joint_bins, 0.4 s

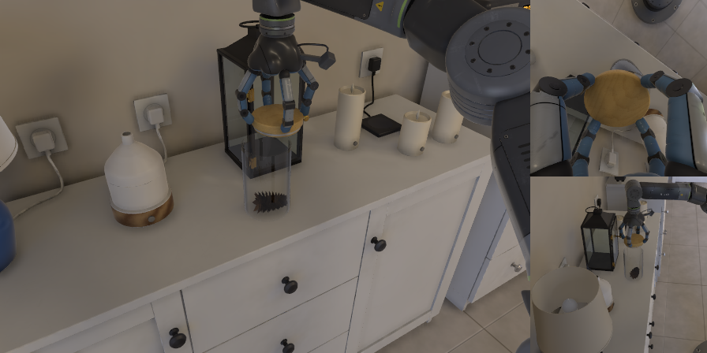R joints 29 51 63 51 136 -97 118, 619 -29 225, 0 0 -100, 22 97 0, 91, tips 0 -56 146, 52 0 146, 0 52 146, -55 1 147. Camera 19 329 563, 72 -40 -57, -49 -87 -1

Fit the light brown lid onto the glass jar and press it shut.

125 129 128 132 128 132 133 130 128 128 128 128 128 128 128 128 128 128 128 128
